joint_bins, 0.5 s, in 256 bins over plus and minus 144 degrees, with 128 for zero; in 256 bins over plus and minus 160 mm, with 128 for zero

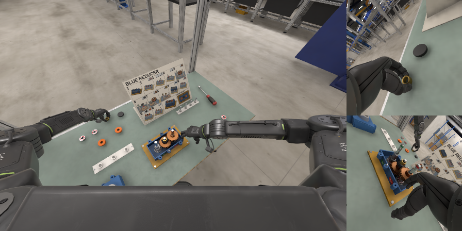R joints 66 52 -108 121 42 -32 21, 366 -90 953, 0 0 -100, 41 91 0, 66, tips 12 -1 104, 20 79 105, 5 78 105, -8 34 55, -18 33 50. L joints 53 55 -92 52 121 -16 -36, 554 460 872, 1 0 -100, -99 15 -1, 18, tips 13 -24 105, 20 -55 105, 5 -55 105, -8 -33 51, -18 -33 46. Torso joints 891. Base. Head 0 56. Camera 125 1 1549, 56 0 -83, 0 -100 0

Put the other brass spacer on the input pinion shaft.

128 128 128 128 128 129 128 210 128 128 128 128 128 128 128 128 128 128 128 128 128 128 128 134 132 122 135 122 129 138 10 128 128 128 128 128 128 128 128 128 128 128 126 128 127 126 128 128 128 128 128 128
